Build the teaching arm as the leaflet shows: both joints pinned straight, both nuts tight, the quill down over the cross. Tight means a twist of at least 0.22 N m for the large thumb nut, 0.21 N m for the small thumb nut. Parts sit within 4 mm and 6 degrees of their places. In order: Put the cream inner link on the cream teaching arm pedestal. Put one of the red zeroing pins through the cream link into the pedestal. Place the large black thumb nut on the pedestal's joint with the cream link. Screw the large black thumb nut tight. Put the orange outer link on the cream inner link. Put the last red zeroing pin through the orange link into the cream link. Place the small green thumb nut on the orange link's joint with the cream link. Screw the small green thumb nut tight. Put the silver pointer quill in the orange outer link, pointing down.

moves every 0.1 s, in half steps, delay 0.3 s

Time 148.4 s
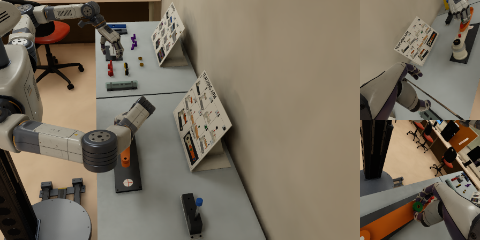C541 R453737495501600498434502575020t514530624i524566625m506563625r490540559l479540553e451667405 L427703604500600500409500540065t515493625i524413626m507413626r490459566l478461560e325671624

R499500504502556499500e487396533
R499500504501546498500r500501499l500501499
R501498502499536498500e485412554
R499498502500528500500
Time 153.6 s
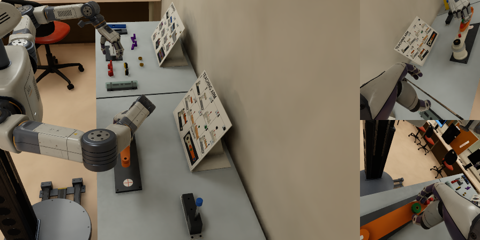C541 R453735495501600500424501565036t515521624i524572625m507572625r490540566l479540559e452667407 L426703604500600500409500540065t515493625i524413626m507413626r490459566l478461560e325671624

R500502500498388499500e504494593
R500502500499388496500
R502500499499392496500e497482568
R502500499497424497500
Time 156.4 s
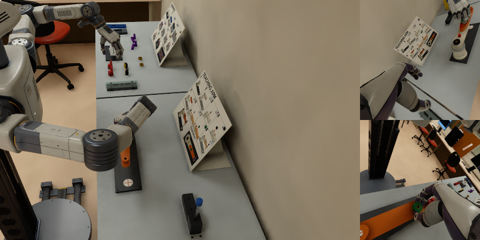C541 R453737495500600499428501569020t514529624i524564625m506562625r491540558l479540553e452668409 L426703604500600500409500540065t515493625i524413626m507413626r490459566l478461560e325671624

R499502502502562499500e486420508
R499502502501556498500t503514496i498493498m500495498r500501499
R501500502499544498500t503516496i499493498r500502499e485392556
R500500500500532500500t503517495i499492498m500495498e486414558
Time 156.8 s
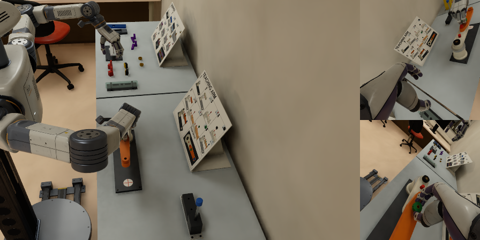C541 R453737496499600499484501599020t515529624i524564625m506562625r490541557l479541552e448658398 L426703604500600500409500540065t515493625i524413626m507413626r490459566l478461560e325670624

R500500500500526500500e488442545
R498502501500524500500
R498502501500524500500
R500502500500526500500
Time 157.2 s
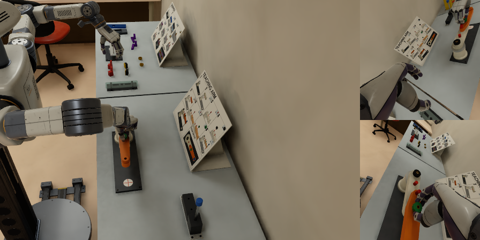C541 R453737496500600499515501599020t515528624i524564625m506562625r490543556l478541551e444637407 L426703604500600500409500540065t515493625i524413626m507413626r490459566l478461560e325670624

R501502502500526500500
R499502502499526498500
R499502502499532498500
R498502501498560501500e514546498
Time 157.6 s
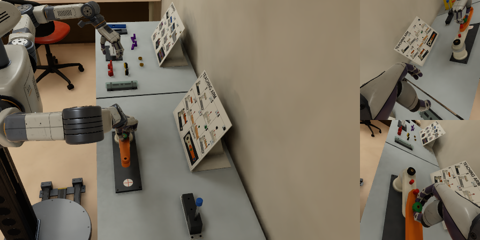C541 R453737495499600500533501594020t514529624i524564625m506562625r490543556l478541551e445641404 L426703604500600500409500540065t515493625i524413626m507413626r490459566l478461560e325670624

R500502500498588501500
R499502502499604498500e531538558
R499500502499610498500
R501502502499614498500t505517495i498491497e531522606
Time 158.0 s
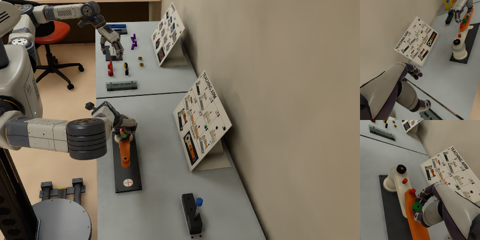C541 R454737495499600499564501577020t514529624i524564625m506562625r490543556l478541551e447650401 L426703604500600500409500540065t515493625i524413626m507413626r490459566l478461560e325670624

R501502504498612499500
R501502504498612499500e519528601
R501502504498608501500
R501502504498570501500
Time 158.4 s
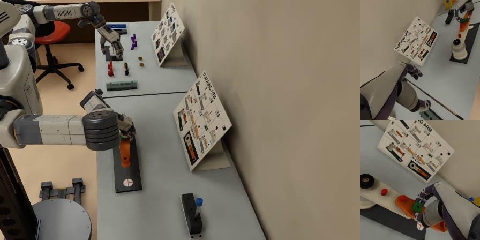C541 R454737495499600501600501506020t514529624i524564625m506562624r490543556l478541551e453656417 L426703604500600500409500540065t515493625i524413626m507413626r490459566l478461560e325671624

R503500503498526501500
R502500501498506501500
hold
Rt505514497i499493498m500496499
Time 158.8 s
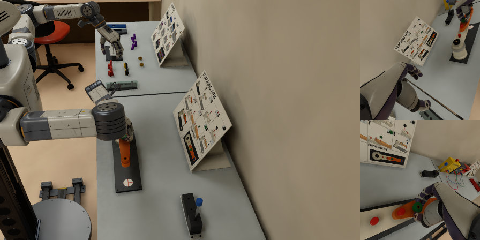C541 R454737495500600501585501448020t514529624i523564625m506562625r490543556l478541551e455663433 L426703604500600500409500540065t515493625i524413626m507413626r490459566l478461560e325670624

Rt502505499i500497499m500498499
R502498501t500499500i500501500m500501500
R502494501t500497500i500503500m500503500
R503490503500494500500t500496500i500505500m500505500
R502490501500458500500t501494500i500506500m500509500r500498503l500499503e495474476
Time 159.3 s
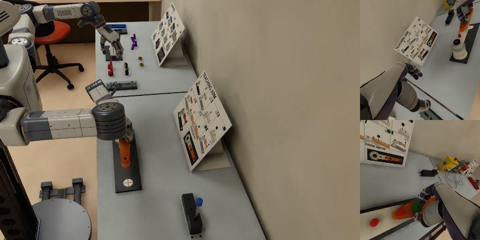C541 R454737495499600501584501446020t514528624i524564625m506562625r490543556l478541551e455663434 L426703604500600500409500540065t515493625i524413626m507413626r490459566l478461560e325670624

R500496500500416500500m500507500r500498506e493466440
R499500498500394500500t501498500r500498506l501497504
R499500496500388500500r500500502l501499504e483480397
R499500498500386500500r500500502l500500504e475478391
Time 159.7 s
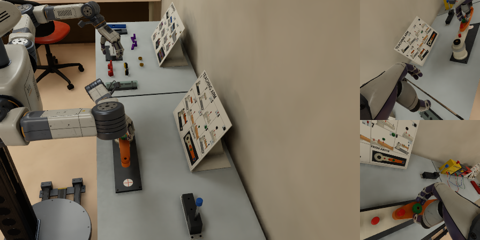C541 R454735496499600501590501457031t514523624i524570625m506568625r490542557l478541552e455660432 L426703604500600500409500540065t515493625i524413626m507413626r490459566l478461560e325670624

R500500500502388499500r500500502
R501498502502396499500r500499503l500500502e468480418
R500498500500402500500r500500502
R500498500501418502500r500500502
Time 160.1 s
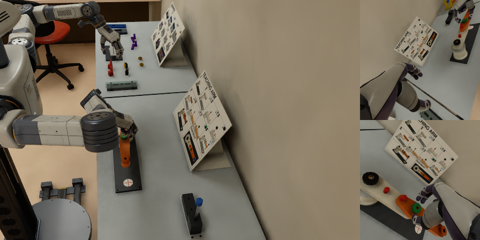C541 R454735496499600499593501536036t515521624i524572625m506572625r490541562l479539557e451655412 L426703604500600500409500540065t515493625i524413626m507413626r490459566l478461560e325670624

R502498501502442501500e486458502
R502500501502460501500e491450519
R501500502502466499500
R502500499500466500500e493460527
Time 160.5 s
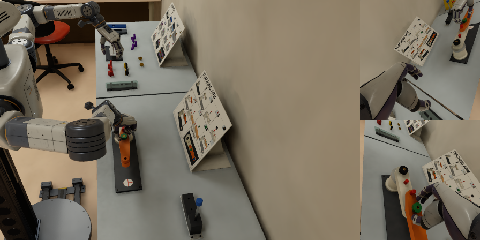C541 R453735496499600498547502588036t515521624i524572625m506572625r490540565l479539559e446649400 L426703604500600500409500540065t515493625i524413626m507413626r490459566l478461560e325670624

R504500499500466500500
R502500501500466500500e508542477
R501500502500454500500
R499500498500444500500
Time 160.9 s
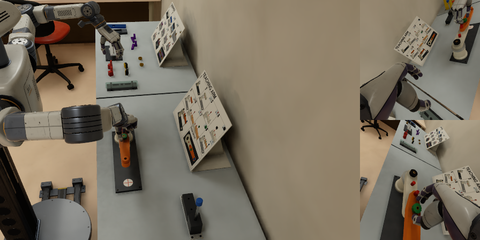C541 R453735496500600499523501597036t515521624i524572625m506572625r490540566l479539559e444639405 L426703604500600500409500540065t515493625i524413626m507413626r490459566l478461560e325670624

R499500498500438500500
R498500501500428500500
R499502502500408500500e523560537
R501502502500394500500
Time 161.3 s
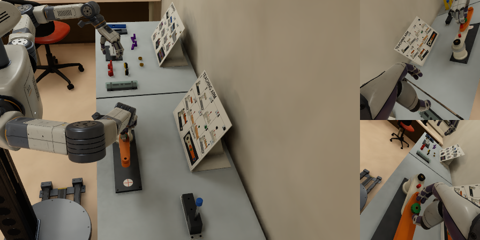C541 R453735496500600499493501600036t515521624i524572625m506572625r490540566l479539559e447653399 L426703604500600500409500540065t515493625i524413626m507413626r490459566l478461560e325671624

R501500502501388502500e530532583
R500500500500388500500 Le500494500
R498502501499388498500e520508598
R498502501498388499500 Le501510502
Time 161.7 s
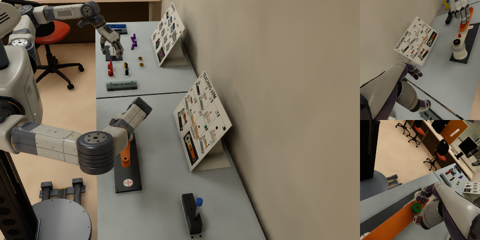C541 R453735495501600499437501578036t515521624i524572625m506572625r490540566l479539559e451667406 L426703604500600500409500540065t515493625i524413626m507413626r490459566l478461560e325671624

R501498502498388499500e508492598
R500502500498388499500
R502500499499388496500e498480571
R502502499499408496500
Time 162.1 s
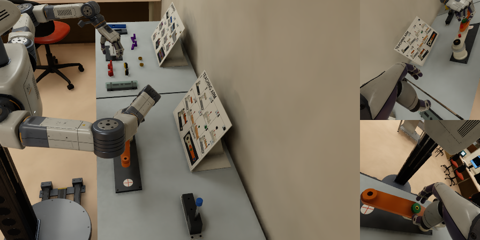C541 R453735495500600501400500505036t515521624i524572625m506572625r490540566l479539559e455670425 L426703604500600500409500540065t515493625i524413626m507413626r490459566l478461560e325670624

R502500499497452497500
hold
hold
hold
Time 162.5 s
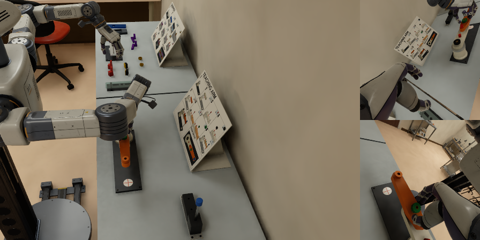C541 R453735495499600501432501426036t515521624i524572625m506572625r490540566l479539559e455668440 L426703604500600500409500540065t515493625i524413626m507413626r490459566l478461560e325670624

R500500500
R498502501t500505500i500496500m500496500
R498510501
R500512500i500496500m500496500
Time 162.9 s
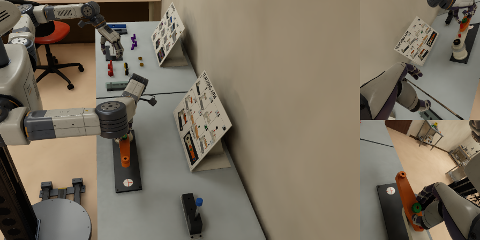C541 R453735495500600500436500423036t515521624i524572625m506572625r490540566l479539559e455667441 L427703604500600500409500540065t515493625i524413626m507413626r490459566l478461560e325670624

R502508499t500504500i500496500m500496500
Rt500504500i500496500m500496500
Rt500504500i500496500m500496500
Rt500499500i500501500m500496500
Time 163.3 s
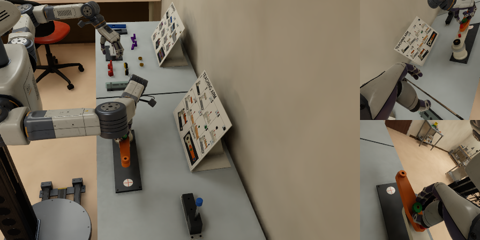C541 R453737495500600500436500423028t515525624i524568625m506569625r490540566l479539559e455668441 L426703604500600500409500540065t515493625i524413626m507413626r490459566l478461560e325670624

Rm500496500
R500500500500520500500t501507498i499497499m500499499
R501500502500564500500t501514497i499494499m500497498r500500497l500500498e502506470
R502500501500598500500t501510498i500496499m500499499l501500497
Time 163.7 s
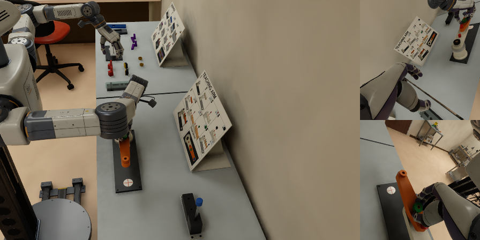C541 R453737495501600500436500423024t515526625i524566625m506564625r490540566l479539559e455669441 L426703604500600500409500540065t515493625i524413626m507413626r490459566l478461560e325670624

R502500499500610500500t501509498i500495499m500497499r500500497e502508427 Le500504500
R499500498502612499500t502510498i499493499m500496499r500500497l501501498
R498500501502612499500t502512497i498493498m500495498l500500498e491498405
R498500501502610501500t503514496i498492498m500494498r500500497l500500498
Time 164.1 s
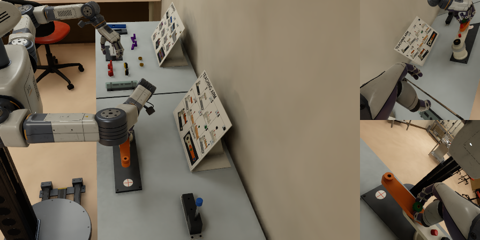C541 R453737495501600499406501465021t514529624i524566625m506564625r491540563l479539557e456670435 L427703604500600500409500540065t515493625i524413626m507413626r490459566l478461560e325671624

R500500500502610499500t503516496r500500497l500500498e478488402
R500500500500610500500t503517495i499492498l500501498 Le499496498
R500500500500612500500r499501498l500501498
R500500500502602499500l500501498
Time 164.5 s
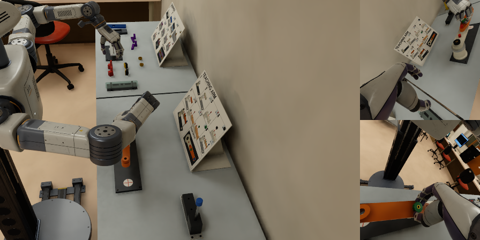C541 R453737495501600499411501546020t514529624i524564625m506563624r491540560l479540554e454670416 L426703604500600500409500540065t515493625i524413626m507413626r490459566l478461560e325671624

R498500501502578499500
R499500502502562499500r500501499l500501499e486434494
R501500502502556499500e487408520
R501500502500550500500
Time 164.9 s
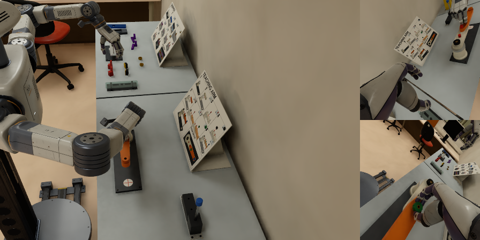C541 R453737495500600499468501595020t514529624i524564625m506563625r490541557l478541552e449662399 L426703604500600500409500540065t515493625i524413626m507413626r490459566l478461560e325670624

R501500502499540498500t504517495r500501499e488412551
R501500502499532498500
R498500501498530501500
R499500502498530501500
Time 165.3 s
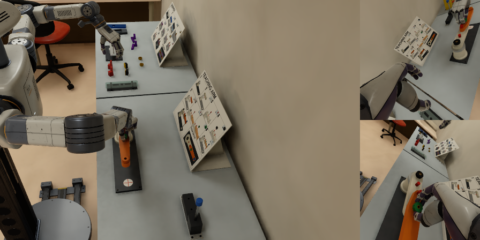C541 R453737495499600500504500600020t514529624i524564625m506563625r490541557l478542551e446646402 L426703604500600500409500540065t515493625i524413626m507413626r490459566l478461560e325671624

R501500502499530498500e509562460
R501500502499530498500e510568462
R501500502499534498500
R501502502498558499500
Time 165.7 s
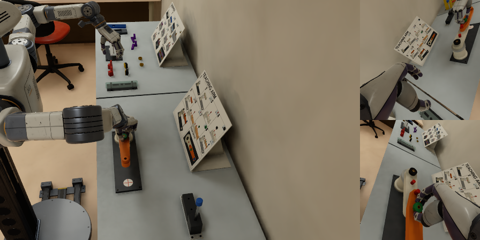C541 R453737496499600500530501595020t514529624i524564625m506563625r490542556l478542551e445641405 L427703604500600500409500540065t515493625i524413626m507413626r490459566l478461560e325671624

R501502502498584499500
R501500502499600498500
R501500502499608498500t506516495i498491497m500494497r500501500e534530582
R501502502498612499500e533520607
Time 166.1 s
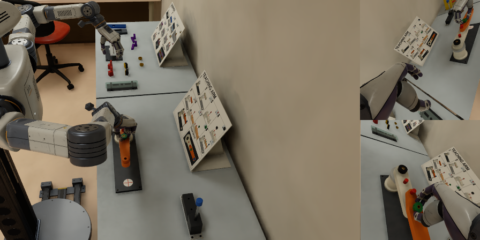C541 R453737495499600500562501579020t514529624i524564625m506564625r490542556l478542551e447653399 L426703604500600500409500540065t515493625i524413626m507413626r490459566l478461560e325671624

R501502502498612499500e527510613
R501500502498614499500e517514616
R501500502496612499500e511518601
R501500502496578499500e505510567
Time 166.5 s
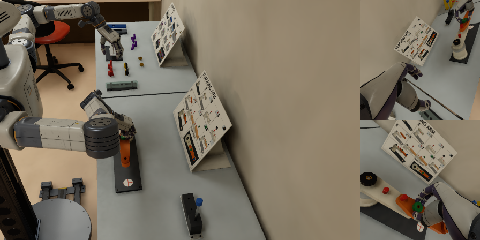C541 R454737495499600501599501510020t516529624i524564625m506563624r490543556l478542551e453661414 L426703604500600500409500540065t515493625i524413626m507413626r490459566l478461560e325671624

R502500501498534499500t502517495m500495499
hold
R502500499498502501500
R502500501
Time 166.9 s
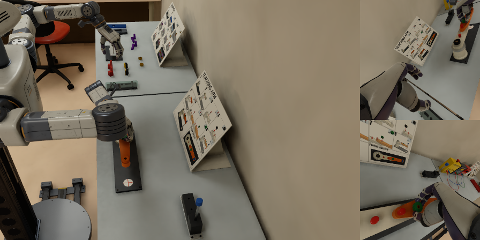C541 R454737495500600501585501447020t516529624i524565625m506563624r490543556l478542551e455663433 L426703604500600500409500540065t515493625i524413626m507413626r490459566l478461560e325671624

Rt502515496i499492498m500495498
Rt501507498i499496499m500498499
R502498499t500499500i500501500m500501500
R502494499t500498500i500503500m500503500
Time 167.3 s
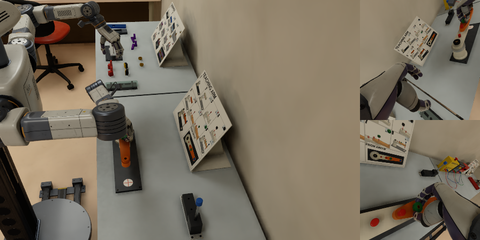C541 R454737495500600501584501446020t515529624i524564625m506563625r490543556l478542551e455663434 L426703604500600500409500540065t515493625i524413626m507413626r490459566l478461560e325670624

R500488500500498500500t501496500i500505500m500505500
R500490500500466500500t501494500i500506500m500507500r500498502l500499501
R502496499500422500500t500495500r500499504l500499503e494468443
R501500498500396500500r500497505l500499503
R499500498500388500500t499500500r500499506l501498505e483474399
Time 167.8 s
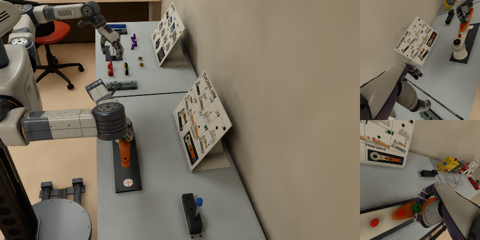C541 R454736495500600501584501446027t515526624i524568625m506566625r490543556l478542551e455663434 L426703604500600500409500540065t515493625i524413626m507413626r490459566l478461560e325670624

R500500500500388500500m500501500l500500503
R501498502502388499500r500501503l500500503e469482394
R501498502502392501500r500500502l500500502
R500500500502400501500e470470440
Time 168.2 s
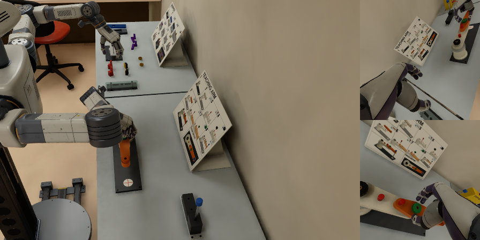C541 R454735495499600500599501512036t515521624i524572625m506571625r490540562l478540555e453657418 L426703604500600500409500540065t515493625i524413626m507413626r490459566l478461560e325671624

R500500500502414499500r500500501
R501498502502440499500l501500501
R501498502502460501500e489450520
R501500502501468502500
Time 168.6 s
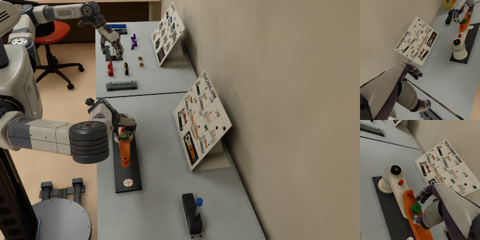C541 R453736496499600499561502579036t515522624i524572625m506572625r490540565l478540558e447652401 L426703604500600500409500540065t515493625i524413626m507413626r490459566l478461560e325670624

R500498500500468500500
R502500499500468500500e495464526
R504500501500470500500
R502500501500466500500
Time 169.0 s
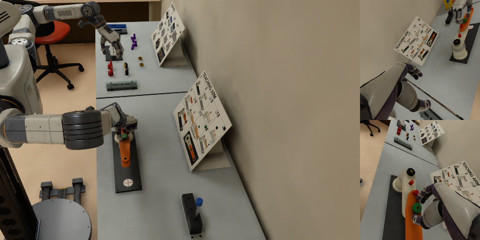C541 R453735496499600499529501596036t515522624i524572625m506572625r490541566l479540559e445641403 L426703604500600500409500540065t515493625i524413626m507413626r490459566l478461560e325671624

R499502498500456500500
R499502498500446500500
R500500500500440500500
R498500501500430500500e517568508
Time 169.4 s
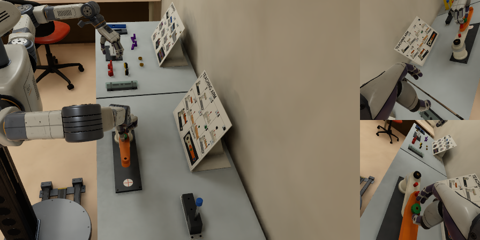C541 R453735496500600499509501600036t515522624i524572625m506572625r490541566l479540559e445642403 L426703604500600500409500540065t515493625i524413626m507413626r490459566l478461560e325671624

R498500501500410500500
R499500502500394500500e529548564
R501502502501390502500e529528585 Le500506500
R501500502500388500500
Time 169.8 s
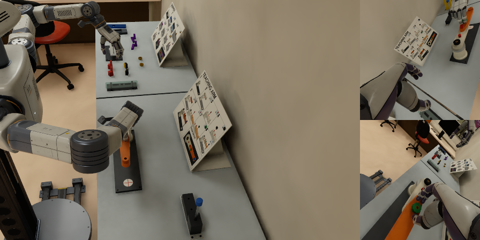C541 R453735495500600499468501595036t515522624i524572625m506572625r490541566l479540559e449661399 L426703604500600500409500540065t515493625i524413626m507413626r490459566l478461560e325670624

R499500502499386498500e519508601
R499500502498386499500 Le500498500
R500502500498388499500
R500502500498388499500
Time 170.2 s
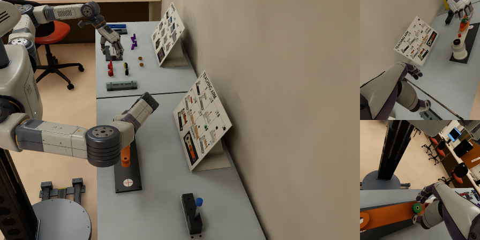C541 R453735495500600500411500546036t515522624i524572625m506572625r490541566l479540559e454669415 L426703604500600500409500540065t515493625i524413626m507413626r490459566l478461560e325671624

R499504498498386499500e497492576
R502500499499408496500
R502498499499452496500
hold
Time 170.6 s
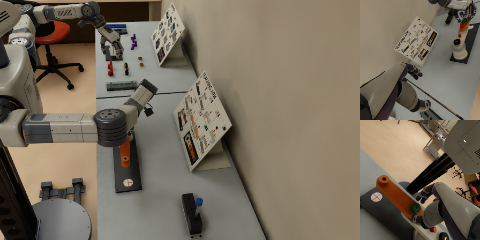C541 R453735495499600501411500455036t515522624i524572625m506572625r490541566l479540559e456669435 L426703604500600500409500540065t515493625i524413626m507413626r490459566l478461560e325671624

hold
R502502499
hold
hold
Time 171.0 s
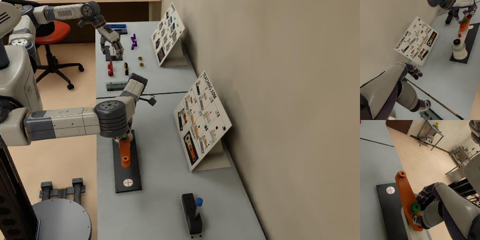C541 R453735495500600501437501422036t515522624i524572625m506572625r490541566l479540559e455667441 L426703604500600500409500540065t515493625i524413626m507413626r490459566l478461560e325672624

hold
R500502500
hold
hold
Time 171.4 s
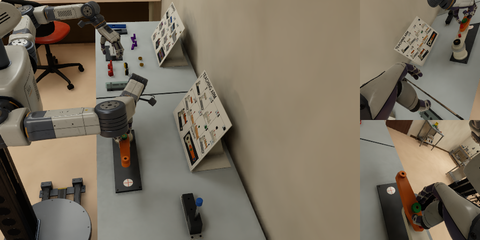C541 R453735495501600500437501422036t515522624i524572625m506572625r490541566l479540559e455667441 L426703604500600500409500540065t515493625i524413626m507413626r490459566l478461560e325672624

hold
R498506501t500505500i500495500m500496500
R498512501
R500510500t500505500i500495500m500496500
Rt500504500i500495500m500496500
